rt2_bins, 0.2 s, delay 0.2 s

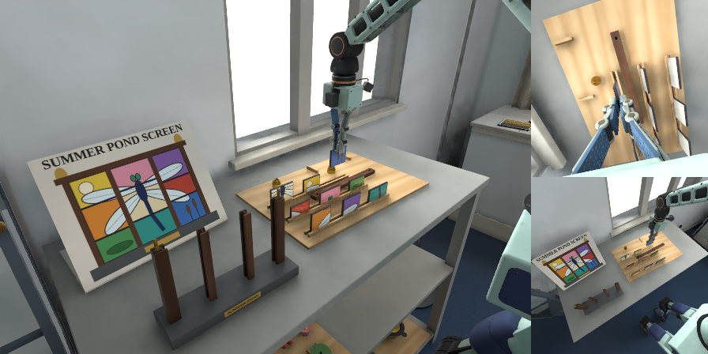R 569 -220 128, 0 0 -100, -98 18 0, 5. Base. Camera 83 585 504, 62 -63 -46, -72 -69 -3

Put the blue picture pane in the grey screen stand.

0 119 165 144 128 128 130 255 128 128 128
